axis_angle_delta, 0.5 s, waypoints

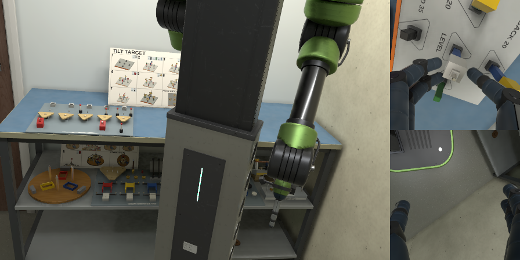R 129 -221 758, 21 0 -98, 98 0 21, 126, tips 0 -75 146, 12 74 147, -12 74 147. L 671 174 957, -2 -3 -100, 69 72 -3, 33, tips 0 26 145, 12 -26 146, -12 -22 146. Base. Camera -948 -214 1509, 86 28 -42, 36 -93 12

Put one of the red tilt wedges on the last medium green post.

right position: 0.0 0.0 0.0; rotation: -0.18 0.98 0.01 0.1; index: 0.0 0.0 0.0; middle: 0.0 0.0 0.0
left position: 0.0 0.1 2.0; rotation: -0.17 -0.99 0.01 0.5; gripper: 3.3; thumb: 0.0 0.0 0.0; index: 0.0 0.2 0.0; middle: 0.0 -0.3 0.0
base: 0.0 0.0 0.0
